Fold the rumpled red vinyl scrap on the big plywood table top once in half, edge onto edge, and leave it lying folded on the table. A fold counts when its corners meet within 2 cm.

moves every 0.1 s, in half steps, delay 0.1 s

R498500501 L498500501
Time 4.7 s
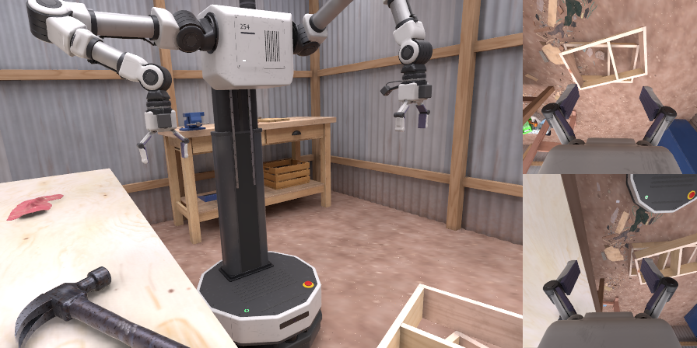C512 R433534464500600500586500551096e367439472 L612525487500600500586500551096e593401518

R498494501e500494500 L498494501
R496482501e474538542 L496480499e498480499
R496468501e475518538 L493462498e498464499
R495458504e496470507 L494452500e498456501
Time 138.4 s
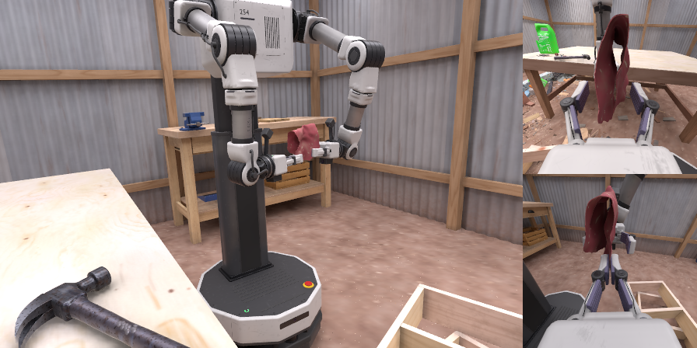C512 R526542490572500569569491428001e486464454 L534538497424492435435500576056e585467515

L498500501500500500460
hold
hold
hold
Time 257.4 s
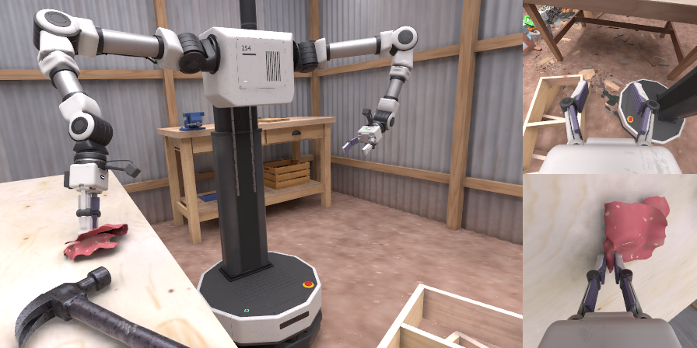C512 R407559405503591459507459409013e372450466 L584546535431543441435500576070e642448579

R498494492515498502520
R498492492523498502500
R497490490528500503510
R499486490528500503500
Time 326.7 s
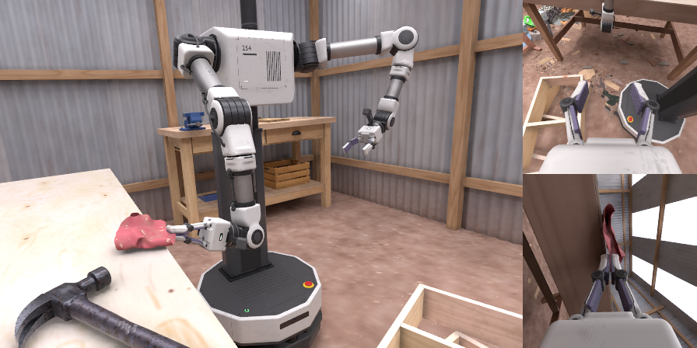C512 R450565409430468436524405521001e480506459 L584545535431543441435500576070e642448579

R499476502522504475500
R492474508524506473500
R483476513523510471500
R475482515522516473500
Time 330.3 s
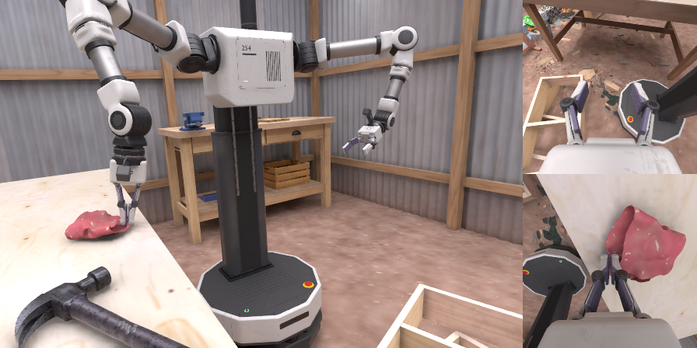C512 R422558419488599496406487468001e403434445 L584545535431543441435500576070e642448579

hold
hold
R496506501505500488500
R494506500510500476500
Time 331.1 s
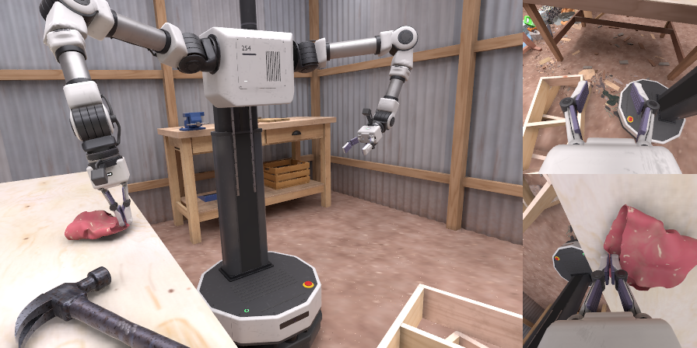C512 R420558418517598506407518468001e390439452 L584545535431543441435500576070e642448579

R496506501510500475500
R496506501506500478500
R496506501505500486500
R498504501
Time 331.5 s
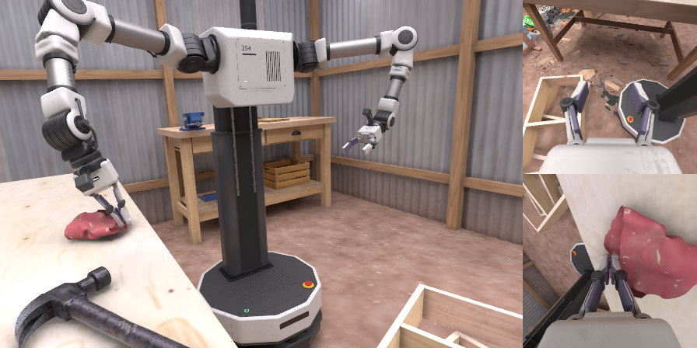C512 R420559418535593512412537470001e387443453 L584545535431543441435500576070e642448579

hold
hold
hold
R499504502498500509500
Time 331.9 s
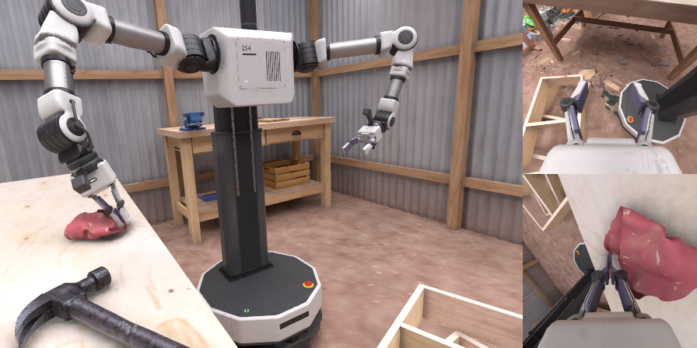C512 R420559418537592513413539470001e388444453 L584545535431543441435500576070e642448579

R501502504495500518500
R501500504491500527500
R501500502490500532500
R498500501488500532500
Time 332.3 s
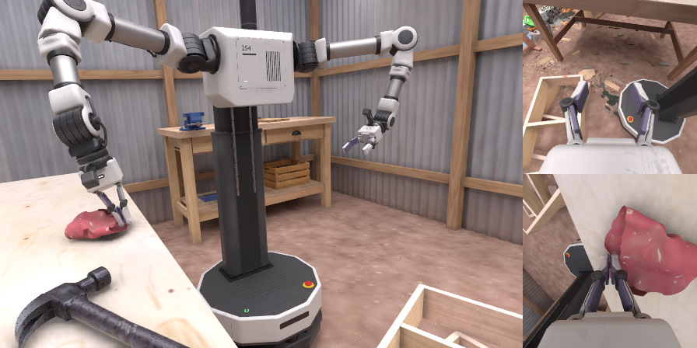C512 R420558419523597508408524469001e388441453 L584545535431543441435500576070e642448579

R496500499489500534500
R491500496489500534500
R486500495489500534500
R484502496489500534500
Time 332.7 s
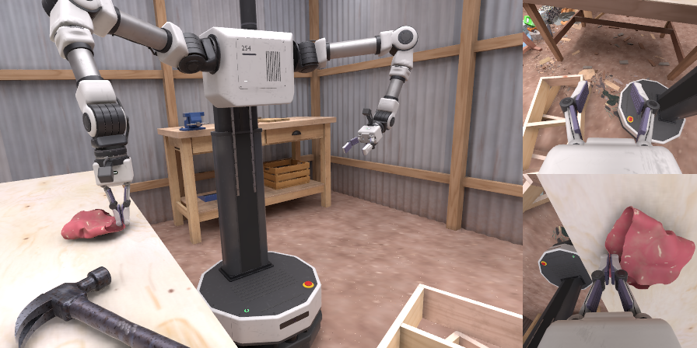C512 R419558418498600500405498468001e394437450 L584545535431543441435500576070e642448579

R482502495489500534500
R482500495489500534500
R484500494489500534500
R486500495488500532500
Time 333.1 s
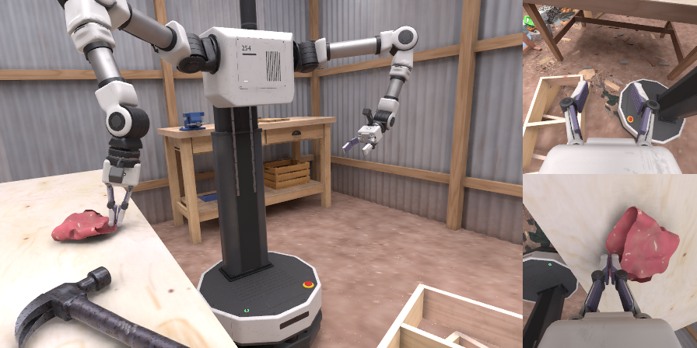C512 R416558417473596491409472469001e405435445 L584545535431543441435500576070e642448579

R487498497488500532500
R491500498489500534500
R496502499488500532510
R498500501493500521509
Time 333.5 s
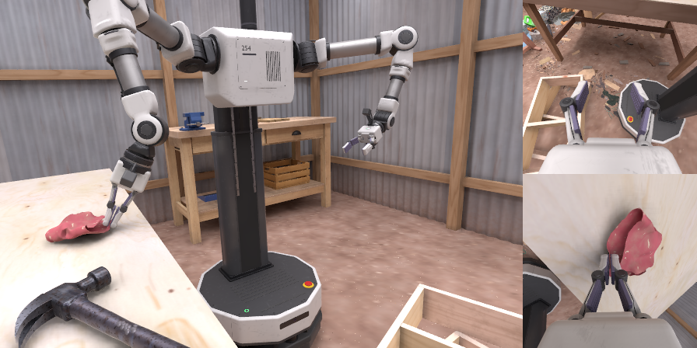C512 R414558416450585483419448472001e421436439 L584545535431543441435500576070e642448579

R498498501498500507500
hold
hold
hold
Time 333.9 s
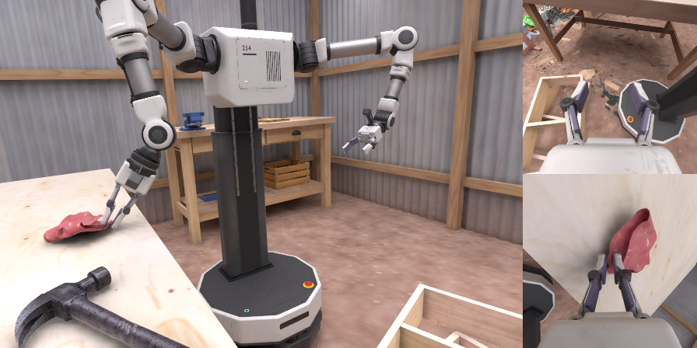C512 R414558416446582481423442474011e427438437 L584545535431543441435500576070e642448580

R501500502
R502496501
R503490503
R505486505
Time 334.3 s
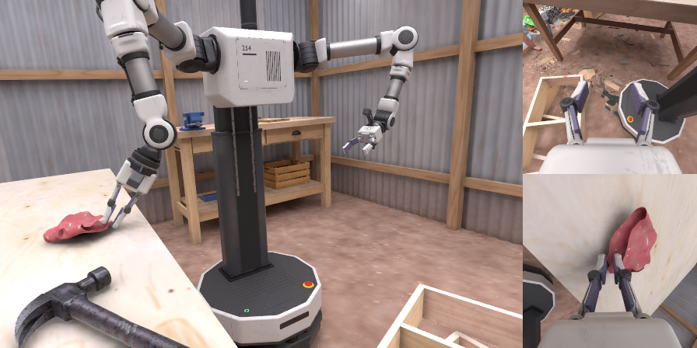C512 R415557416445582481423442473011e428437437 L584545535431543441435500576070e642448580

R509482504500500500504
R514480505
R514478506
R507486504
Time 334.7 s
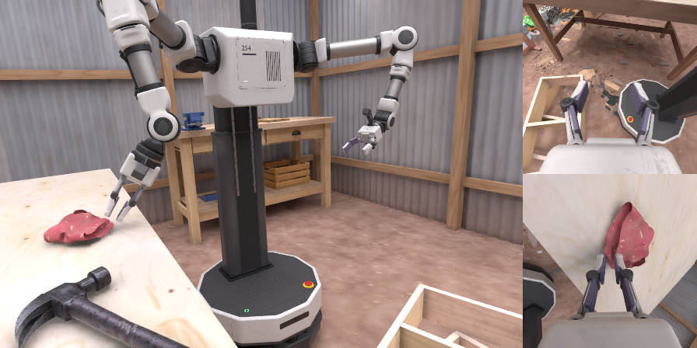C512 R418553417445582481423442473015e428434438 L584545535431543441435500576070e642448579

hold
hold
hold
R498500501
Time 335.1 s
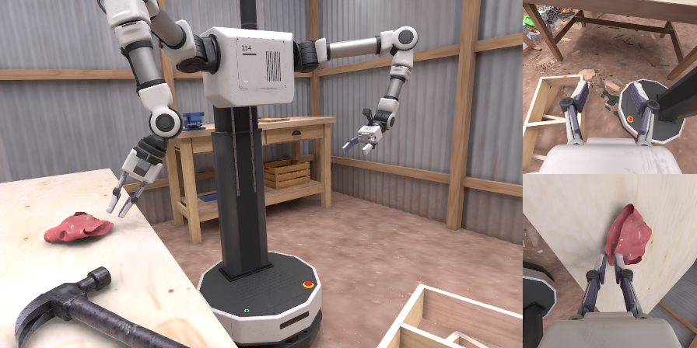C512 R418552418445582481423442473015e428432438 L584545535431543441435500576070e642448579

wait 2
R496500501503500489497
R493498504507500479492
R482498511508502471500
R473498516511502466495
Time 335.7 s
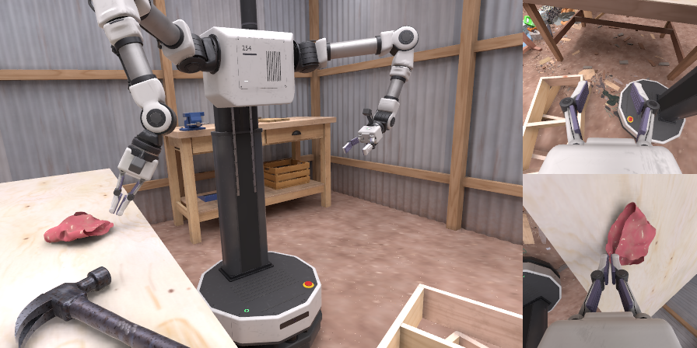C512 R418551418454587484417451472003e422431440 L584545535431543441435500576070e642448579

R467500517513500463500
R464500518511500464500
R466504512511500464500
R471512506511500466500
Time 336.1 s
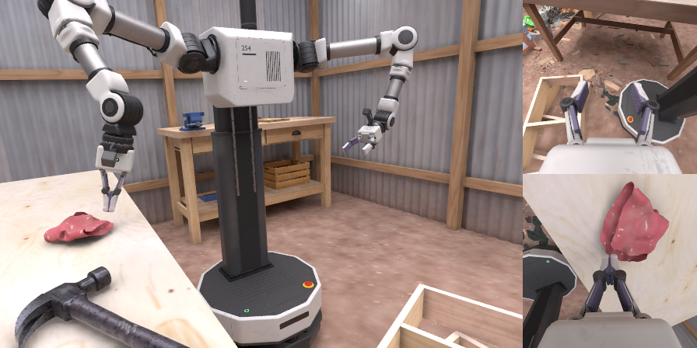C512 R411551422479598493407478469000e388435454 L584545535431543441435500576070e642448580

R480524501510500470500
R489532499510500476500
R493522498505500488500
hold
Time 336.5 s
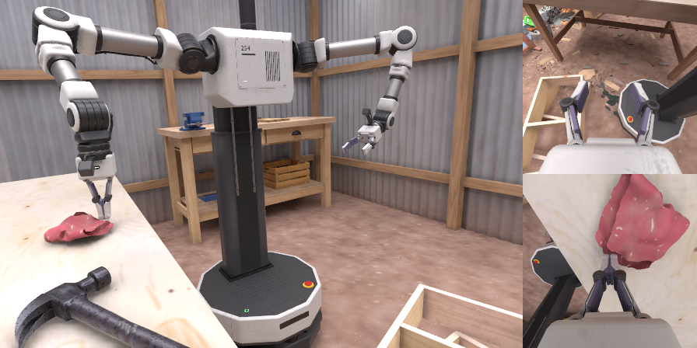C512 R407556422499600500405500468000e372447466 L584545535431543441435500576070e642448580

R498502501499500498500
hold
hold
hold
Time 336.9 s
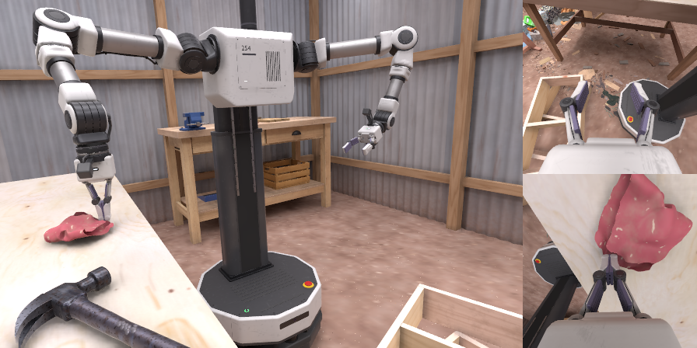C512 R407556422501600500405501468000e372448467 L584545535431543441435500576070e642448579

R499508498
R499516498
R498514501
hold
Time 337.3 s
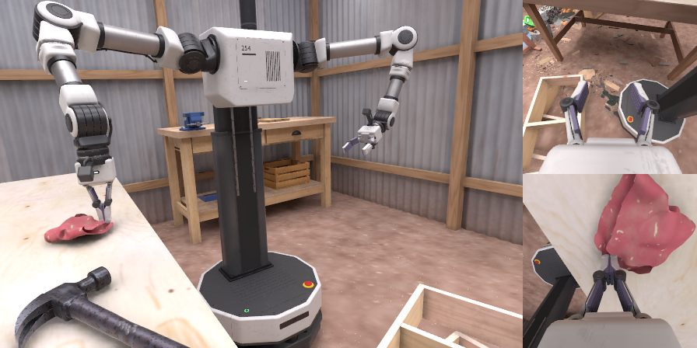C512 R407558422500600500405500468000e375446463 L584545535431543441435500576070e642448579

R498504501
hold
R498504499
R498504499
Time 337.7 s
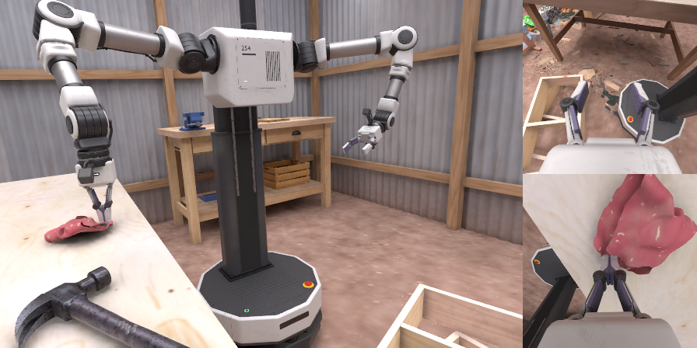C512 R407559422500600500405500468000e376445462 L584545535431543441435500576070e642448579

R502504499500494500500
R510504499500486500500
R522504498500482500500
R534502497500480500500
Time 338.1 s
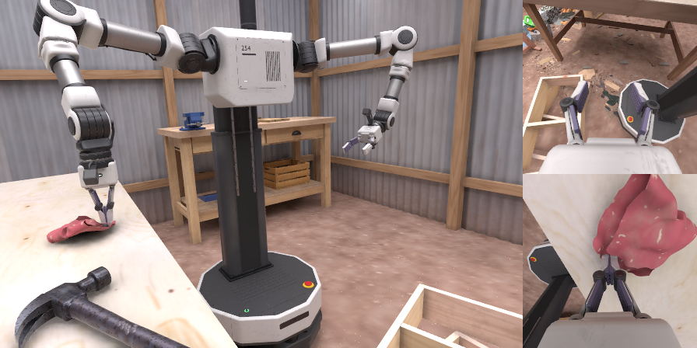C512 R409560422500600500408500462000e379444460 L584545535431543441435500576070e642448579

R541502497500480500500
R543504496500482500500
R542504495499484498500
R541502497499484498500
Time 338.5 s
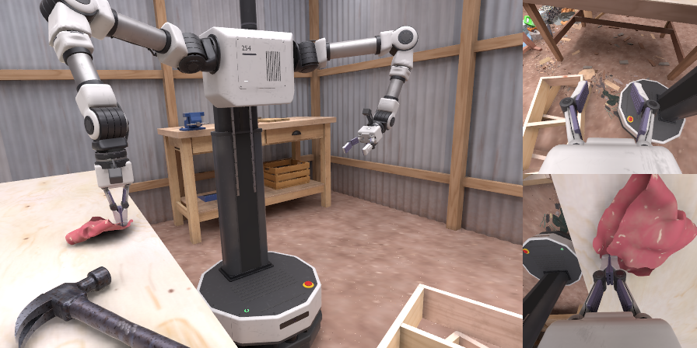C512 R418560421499600500414499449000e391439451 L584545535431543441435500576070e642448579

R541502497499482498500
R540504495501480498500
R536504496502478499500
R526502497500478500500
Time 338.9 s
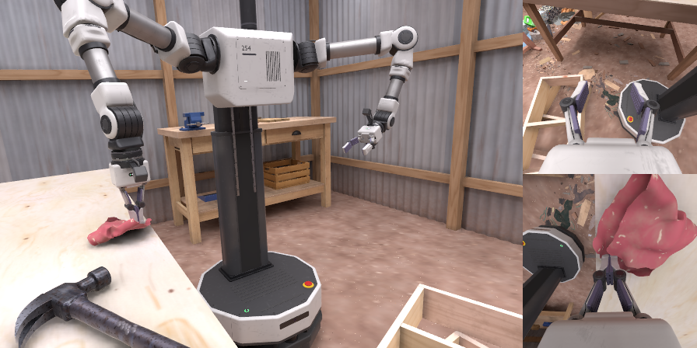C512 R428560420500600500422500438000e403435445 L584545535431543441435500576070e642448579

R512502499499486498500
R502504499
hold
hold
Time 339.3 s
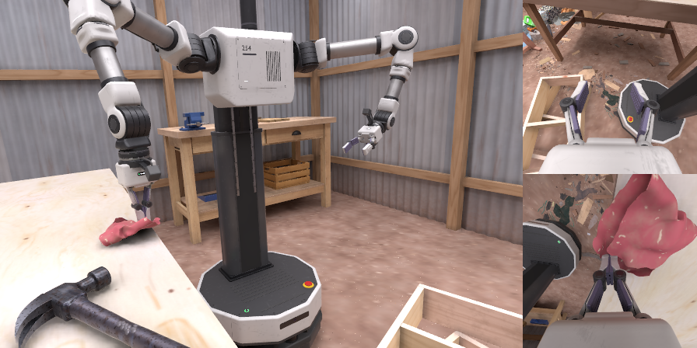C512 R431560420500600500428500431000e408434443 L584545535431543441435500576070e642448579

hold
R498496501500500500500
R496488501498498501500
R497470503495498504500
R498458509492500508500
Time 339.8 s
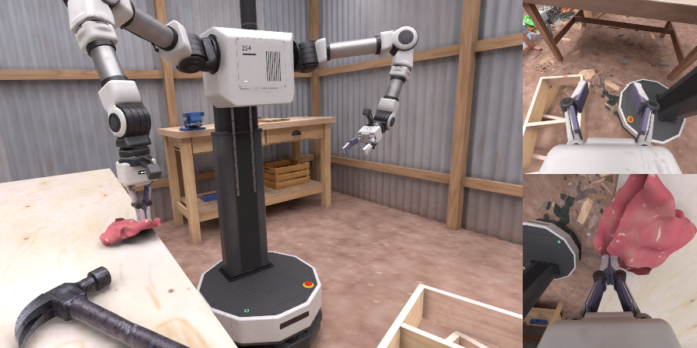C512 R431559420500600500428499431000e407434444 L584546535431543441435500576070e642448579

R503468510484502519500
R505488511476500525500
R512498513473500528500
R516500514475500528500
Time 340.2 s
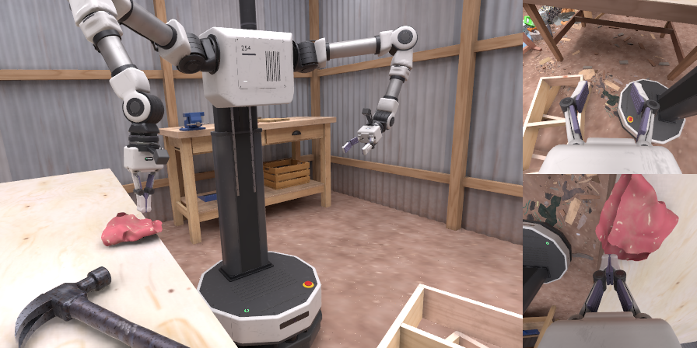C512 R431552422487598488429482431000e408429445 L584545535431543441435500576070e642448579

R517502516474500526500
R514502515472500526510
R516502512472502526508
R519504509474502526511
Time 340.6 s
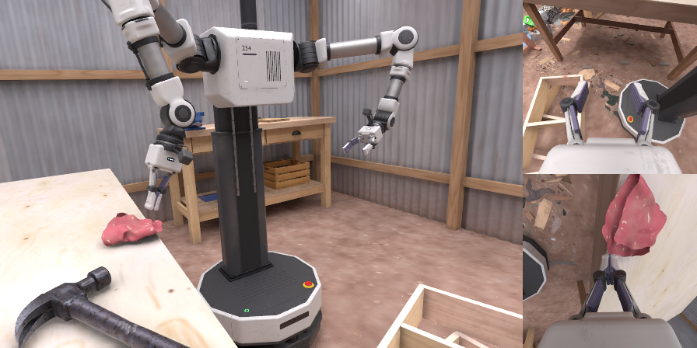C512 R435553425468589469436455438001e432429439 L584545535431543441435500576070e642448579

R520506505475500528500
R521508500473500528506
R519512495473500528500
R516516491475500528500
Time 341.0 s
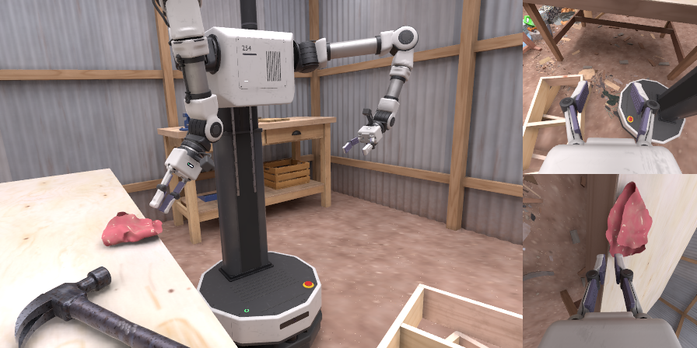C512 R440554426451573452448431450016e463437439 L584545535431543441435500576070e642448580

R514518490475500528500
R512516490474500526500
R510516491472500526500
R507516494473500528500
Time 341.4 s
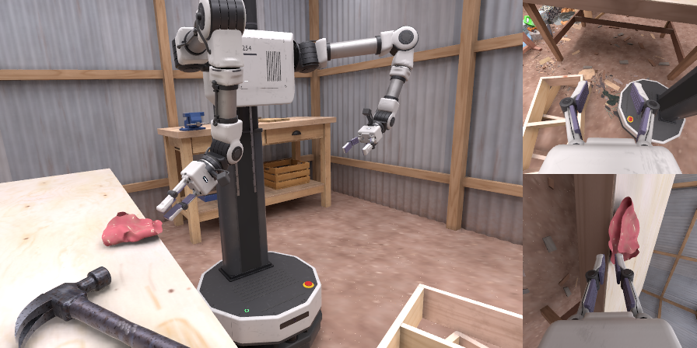C512 R444557424438550440464414465016e482453443 L584545535431543441435500576070e642447580

R504514499473500528500
R501510502476500525500
R499506502486498516500
hold
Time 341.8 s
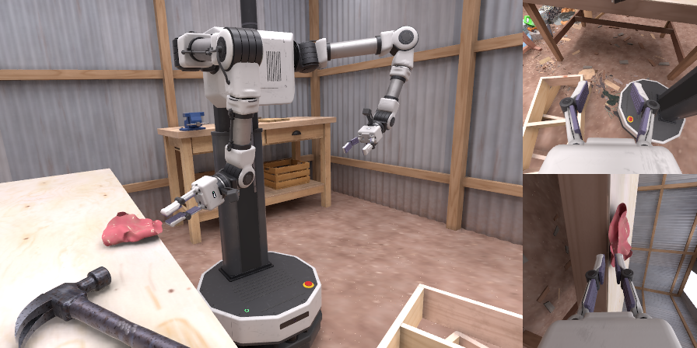C512 R446560423430524433482403483016e489470448 L584545535431543441435500576070e642447580

R498500501498500501500
hold
hold
R492500492
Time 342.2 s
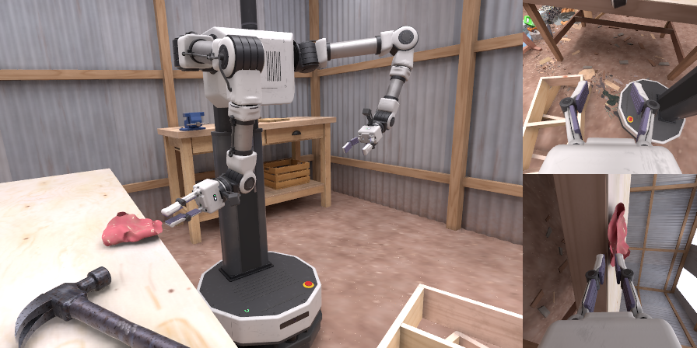C512 R446560423429521432485402486016e490472449 L584545535431543441435500576070e642447579

R486500485
R483500484
R483500484499500498497
R488500487
